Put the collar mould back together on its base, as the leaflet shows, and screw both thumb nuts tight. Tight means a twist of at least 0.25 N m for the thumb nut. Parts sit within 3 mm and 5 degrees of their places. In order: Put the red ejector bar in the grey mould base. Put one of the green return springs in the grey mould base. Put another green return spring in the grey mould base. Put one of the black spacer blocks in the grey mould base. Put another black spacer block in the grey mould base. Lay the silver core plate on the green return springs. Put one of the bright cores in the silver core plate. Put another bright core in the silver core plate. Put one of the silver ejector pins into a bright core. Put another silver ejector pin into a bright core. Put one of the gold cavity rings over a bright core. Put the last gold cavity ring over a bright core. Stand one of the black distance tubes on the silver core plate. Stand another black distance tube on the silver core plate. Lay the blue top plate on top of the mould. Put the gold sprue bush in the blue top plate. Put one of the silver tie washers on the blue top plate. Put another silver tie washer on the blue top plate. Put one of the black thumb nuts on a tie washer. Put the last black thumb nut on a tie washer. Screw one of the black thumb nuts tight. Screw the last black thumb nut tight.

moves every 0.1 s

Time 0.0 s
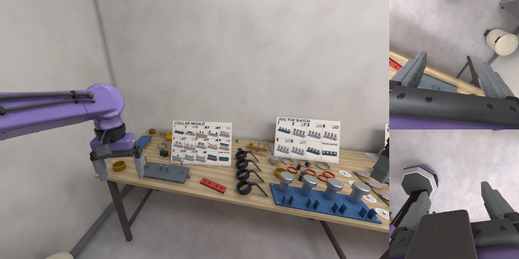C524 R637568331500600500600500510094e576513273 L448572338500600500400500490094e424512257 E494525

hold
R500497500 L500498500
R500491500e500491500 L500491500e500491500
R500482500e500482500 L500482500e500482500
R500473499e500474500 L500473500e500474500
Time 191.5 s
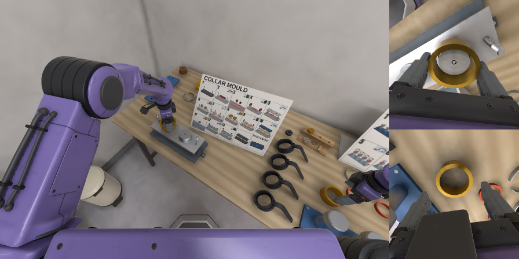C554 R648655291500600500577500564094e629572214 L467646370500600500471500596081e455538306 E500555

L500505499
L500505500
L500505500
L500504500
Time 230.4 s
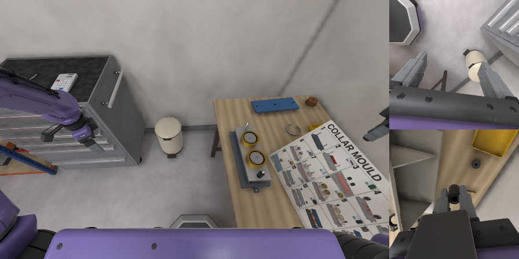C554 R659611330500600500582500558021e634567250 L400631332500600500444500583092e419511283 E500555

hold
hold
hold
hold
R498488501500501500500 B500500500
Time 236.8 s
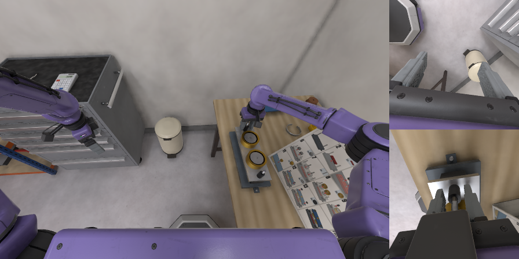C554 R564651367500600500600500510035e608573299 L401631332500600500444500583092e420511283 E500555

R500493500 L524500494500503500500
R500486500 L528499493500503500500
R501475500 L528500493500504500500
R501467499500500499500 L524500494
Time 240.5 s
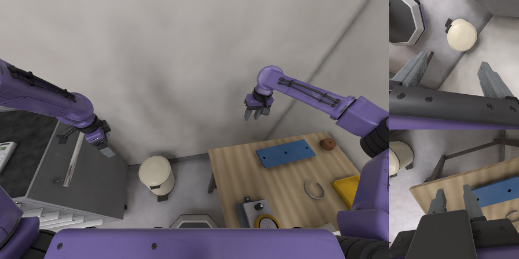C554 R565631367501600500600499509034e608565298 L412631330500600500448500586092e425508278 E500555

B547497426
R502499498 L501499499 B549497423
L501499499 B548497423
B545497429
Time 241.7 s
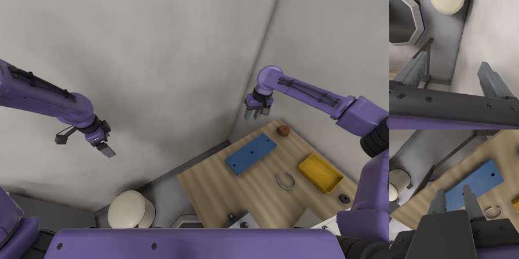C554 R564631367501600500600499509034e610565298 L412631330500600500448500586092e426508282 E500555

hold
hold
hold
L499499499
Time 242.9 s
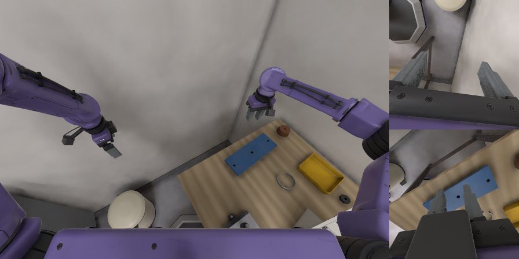C554 R568632367500600501597499524034e611566296 L420631329501600501448500585092e429508282 E500555

R526512499503467501500 L562501493501499498500
R527512499503464502500e514513485 L566501493501499498500
R526512499503464502500e513514486 L567501492501499498500
R525512499502465502500e511514487 L564502493501499497500
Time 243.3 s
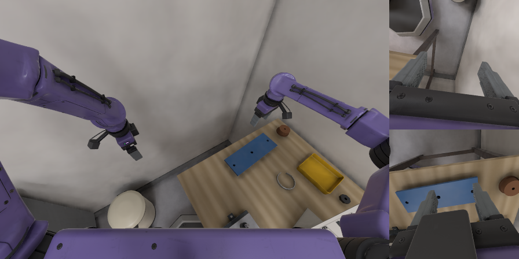C554 R576637367497600504579500561066e615569292 L442632327502600502447500585092e440506281 E500555

R519509500502475501500e507508491 L546502495e510499498
L525501497e486500501
Le468502503
Le460503504
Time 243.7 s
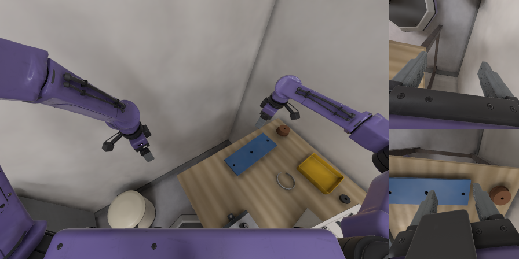C554 R580638367495600505568500573066e617571289 L450632326504600502446500584092e439506280 E500555

Le459505504
Le458508504
Le457511504
Le454514504
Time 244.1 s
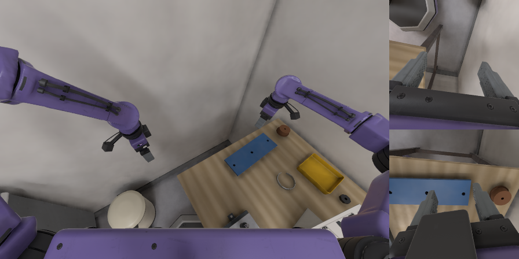C554 R580638367496600505568499573066e617571289 L451632326504600502447501585092e426508282 E500555

Le452518504
Le450523504
Le448528503
L500500500e447534503
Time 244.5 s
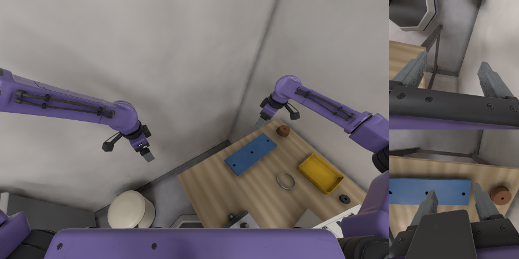C554 R580638367496600505568499573066e618571289 L451632326504600502447501585092e410515283 E500555

Le448541502
Le450546501
Le454550500
Le459553499
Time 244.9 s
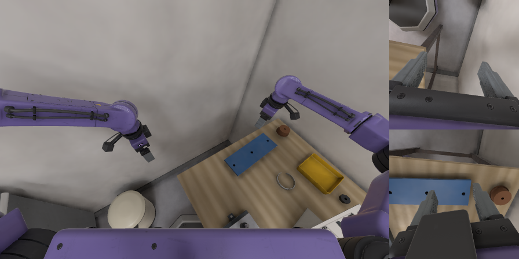C554 R580638367496600505568499573066e618571289 L451632326504600502447501585092e393530283 E500555

L500500501501500500474e465554498
R505503499500492500500 L513501499e483540506
R514507499501481501500 L535502497501499499500e509518521
R522511499501470502500 L555503494501499498500e532498533
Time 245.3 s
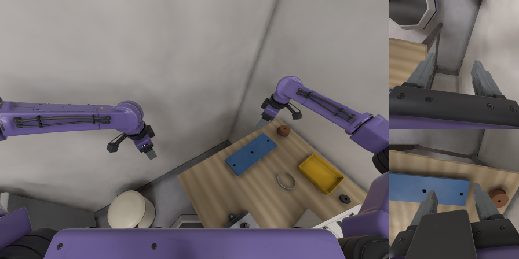C554 R582639367495600505559499581066e619572289 L457632325505600503446500584066e386543285 E500555

R528513499501465503500 L567503493501499498500e545490539
R528515499501464503500 L570504492502499498500e551491538
R527514499501464503500 L569505492502499497500
R525514498501463503500 L568507492
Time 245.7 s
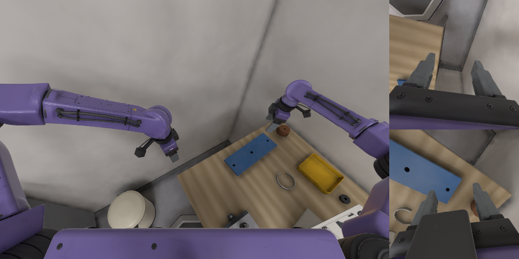C554 R591644367490599502522500598066e619575286 L478634323506600505445499583066e401540298 E500555

R525514498500463503500 L568508492501500496500e558499528
R525515498500463503500 L569509492501499497500e560503525
R525517498500463503500 L569510492501499497500e559507521
R524517498500464503500 L568512492502499497500e561509517
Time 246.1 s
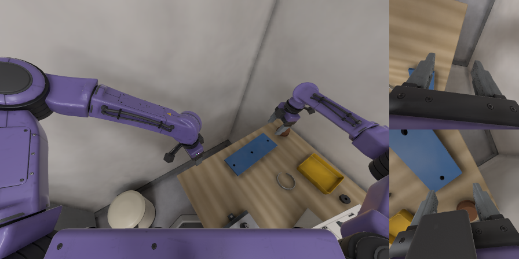C554 R599649366486599497479500598066e619577286 L501637321509599506444500583066e421541307 E500555

R522518497500465503500 L567514492502499497500e561511513
R517517497499469502500 L566517493502499497500e561515509
R512516498499474502500 L565520493502499497500e560520506
R507511499499482501500 L561526494502499497500e557522502
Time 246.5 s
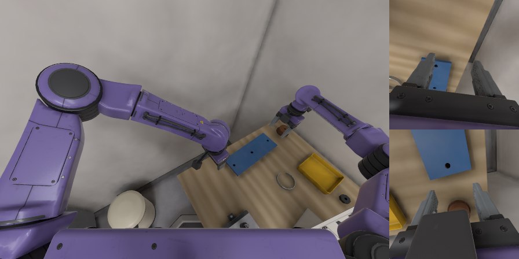C554 R605655365485598491447500585066e617580289 L523642319511599508443500582066e442546311 E500555

L555531494502499497500e552527500
L542534495e542526498
R500500500 L527534497501500497500
L513526499
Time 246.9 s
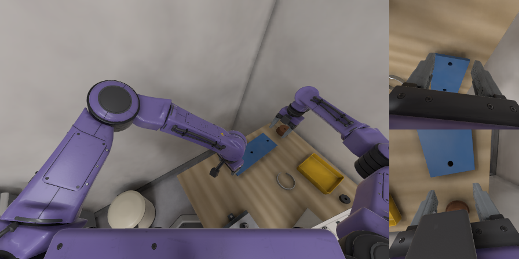C554 R605656365486598490442500582066e615581290 L536653317513599509442500582066e457554311 E500555

L505515500
L501506500
hold
hold
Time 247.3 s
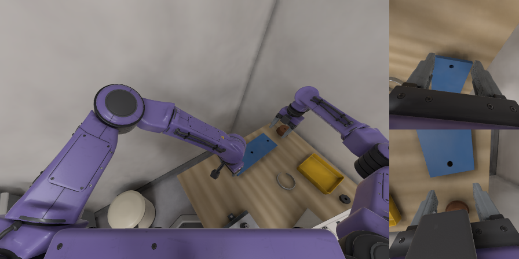C554 R606656365486598490443500582066e616581289 L537656317514598509443501582066e459557311 E500555

R500501499 L500501501
R499508499 L500509501
R498516498 L500517501501500500500
R498524497 L501524501
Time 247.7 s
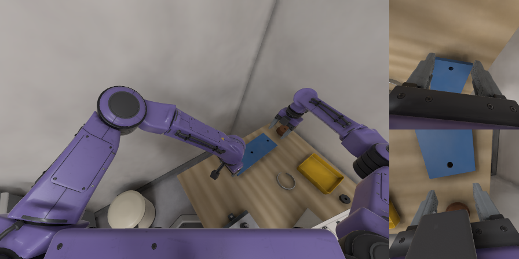C554 R605659365486598490443500582066e615582290 L538659318514598510443500582066e459558311 E500555

R498527497 L501527501e507519500
R499527498501500500500e495513501 L501527501
R499525499 L500526500
R499522499 L500521500
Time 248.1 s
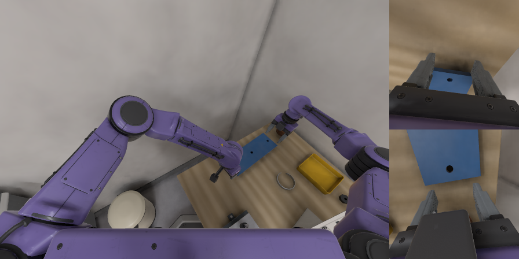C554 R605668364486598490443500582066e613586290 L538668318514598510443500582066e462564310 E500555

R499517499 L501516500
R497510498 L503510502e503511499
R495505497 L505505503e500512500
R493501496 L506501504e500512500
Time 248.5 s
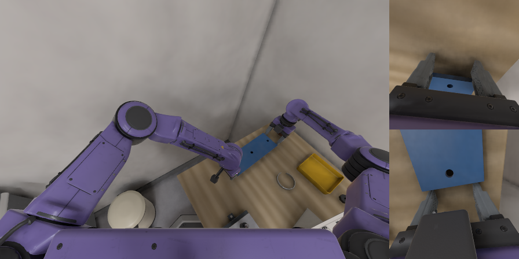C554 R604672364486598490443500582066e613588290 L539672318514598510443500582066e463568310 E500555

R493500496 L506500505e499511500
R494499496 L505500504e499510500
R495500496 L505500504e500508500
R494500496 L506499504e503504499
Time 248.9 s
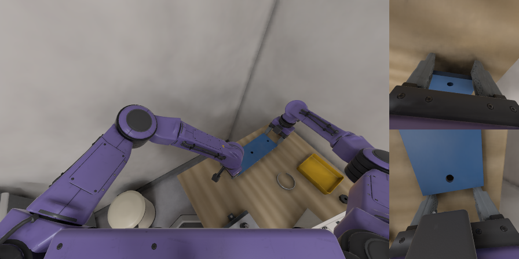C554 R603671363486599491443500582066e614587289 L540671319514599510443500582066e462571310 E500555

R493500495 L507499505e506502498
R492500495 Le506501498
hold
hold
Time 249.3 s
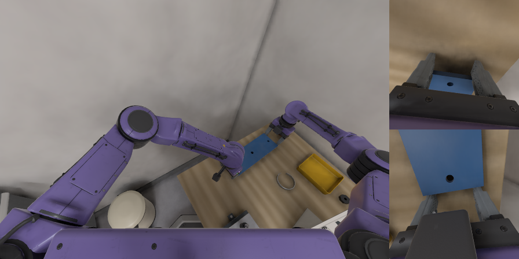C554 R603672362487599492443500582066e615587289 L540672319513599509443500582066e463572310 E500555

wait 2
R491493496 L506491505
R491484496 L505482505
R490473494498502502500 L501471507502502498500
R488465490498505502500 L495462510502505498500
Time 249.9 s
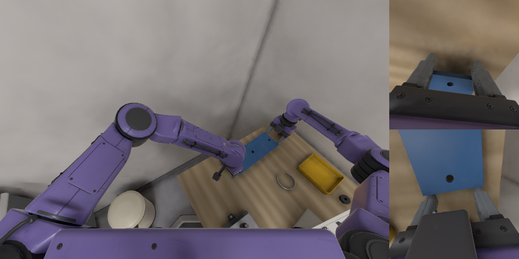C554 R603668362488599492444500583066e616585287 L540669319513599509444500583066e462569310 E500555

R480459486498508502500e516485485 L484457513502508498500e470475509
R472457484499509503500 L474454514502509498500e458475509
R463459483499510503500 L464456515501510498500
R456463483499510503500 L459459515501510497500
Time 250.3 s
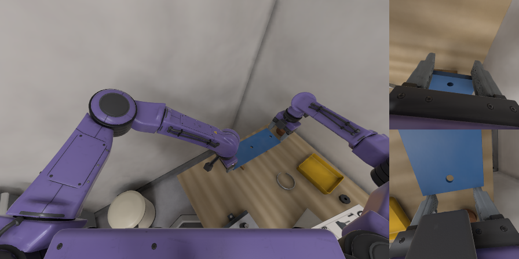C554 R599656359487599493451500587066e621579282 L533657322513599508451499587066e450561313 E500555

R451468482498510503500 L454465514501510497500
R448471482498510503500 L453469513501510497500e442481497
R446474482499510503500 L451472513501510498500e442487494
R445476481499510503500 L451475513501510498500e443493491
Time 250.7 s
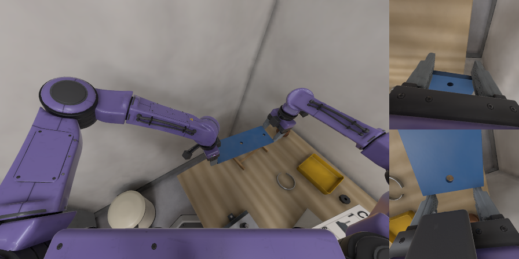C554 R585645353487599495465500593066e624576280 L514645326514599506464499593066e431554312 E500555

R443478481499510503500 L450477513500510498500
R441480481499510504500 L450479512500510498500
R440482481500510504500 L449481512500510498500
R439483481500510504500e494498510 L450482512501510497500e448500478
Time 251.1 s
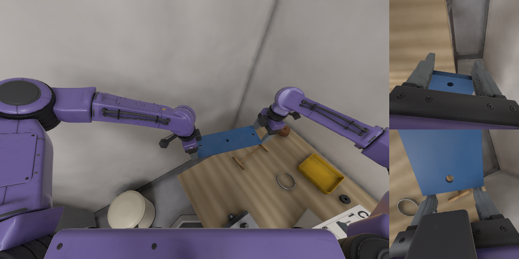C554 R570639348486599497477500597066e623573280 L495639330515599504477500597066e413551307 E500555

R439484481500510503500e492499513 L450483511501510497500e450504476
R439484481499510503500e489499516 L451484511500510497500e453505474
R438485481499510503500e487498519 L451485511500510498500e457505473
R439486481499510504500 L453486511500510498500e462506473
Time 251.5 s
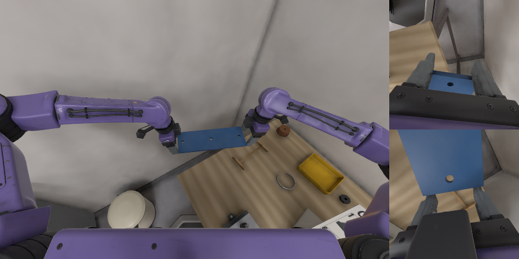C554 R555635343486599499488500599066e621573285 L479635333515599502487500599067e397553299 E500555

R444488483500509504500 L459488509500509498500
R452490485500507504500 L467490507500508497500
R466492490500504503500 L482493504
L495495501
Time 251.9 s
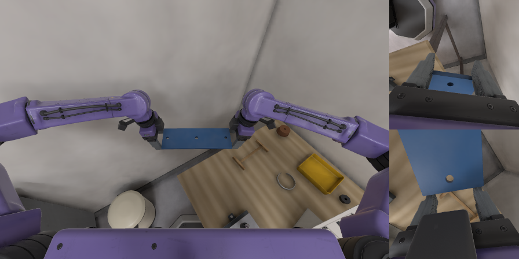C554 R539632338485599500499500600066e616571291 L463632337516599500499500600067e388554291 E500555

hold
hold
hold
hold
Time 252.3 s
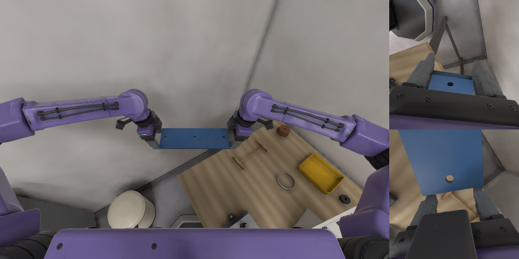C554 R538632338485599500500500600066e615571291 L461632337516599500499500600067e387554291 E500555

hold
B499500500
B494500500
B488500500
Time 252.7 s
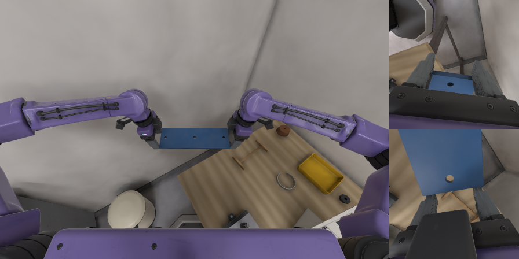C554 R538632337485599500500500600066e616571290 L462632337516599500499500600067e387554290 E500555

B480500501
R492496495 B474500502
B466500502
B460500502
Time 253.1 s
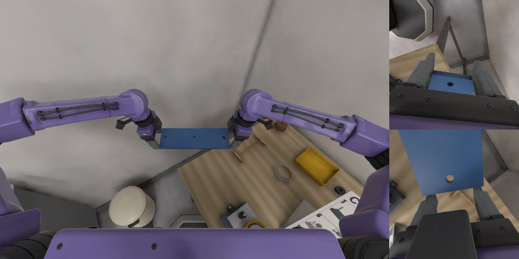C554 R538632337485599500500500600066e616571291 L462632337516599500499500600067e387554290 E500555

B454500502
B449500502
B444500501
B439500500
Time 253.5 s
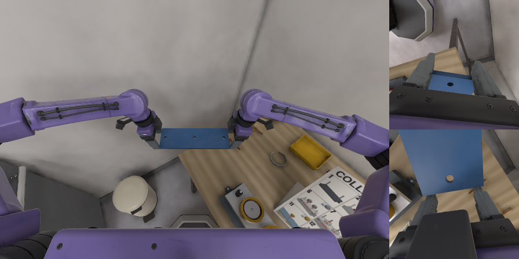C554 R538632337485599500500500600066e616571288 L462632337516599500499500600067e387554287 E500555

B435500500
B431500500
B427500500
B424500500
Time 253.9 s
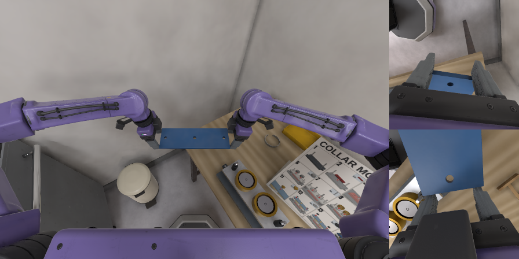C554 R538632337485599500500500600066e616571291 L462632337516599500499500600067e387554290 E500555

B422500500
B422500500
B421500500
B420500500
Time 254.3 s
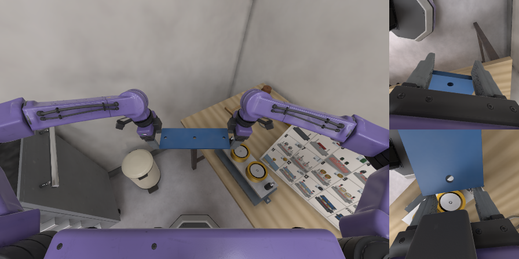C554 R538632338485599500500500600066e616571291 L462632337516599500499500600067e387554291 E500555

B420500500
B422500500
B424500500
B426500500
